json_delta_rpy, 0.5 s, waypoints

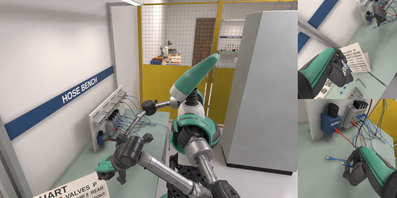R 489 -2 60, 20 6 -98, 26 -97 -1, 0, tips 17 36 105, 19 56 108, 7 44 65, -10 41 58, -22 41 53. L 290 480 381, 0 0 -100, -90 43 0, 10, tips 18 -29 106, 18 -65 107, 6 -43 74, -10 -40 65, -21 -39 59. Base. Camera 85 887 886, 18 -90 -40, -98 -19 -1

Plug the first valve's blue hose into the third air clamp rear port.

{"right": {"position": {"x": -38.7, "y": -1.8, "z": 48.1}, "rotation": {"roll": 13.6, "pitch": 10.0, "yaw": 9.8}, "thumb": {"thumb_x": 2.7, "thumb_y": 16.7, "thumb_z": -9.9}, "index": {"index_x": 3.8, "index_y": -17.3, "index_z": -11.8}, "middle": {"middle_x": 0.0, "middle_y": 1.0, "middle_z": -1.8}, "ring": {"ring_x": -0.5, "ring_y": 1.3, "ring_z": -2.1}, "little": {"little_x": 0.0, "little_y": 1.0, "little_z": -1.9}}, "left": {"position": {"x": -0.3, "y": -0.2, "z": 0.5}, "rotation": {"roll": 0.3, "pitch": -0.1, "yaw": -0.1}, "thumb": {"thumb_x": -0.4, "thumb_y": 0.7, "thumb_z": 0.4}, "index": {"index_x": -0.5, "index_y": -0.3, "index_z": -0.1}, "middle": {"middle_x": 0.2, "middle_y": -0.4, "middle_z": -0.8}, "ring": {"ring_x": -0.1, "ring_y": -0.1, "ring_z": -1.4}, "little": {"little_x": 0.3, "little_y": 0.0, "little_z": 0.0}}, "base": {"forward": -0.2, "left": -0.2, "turn_left": 0.0}}
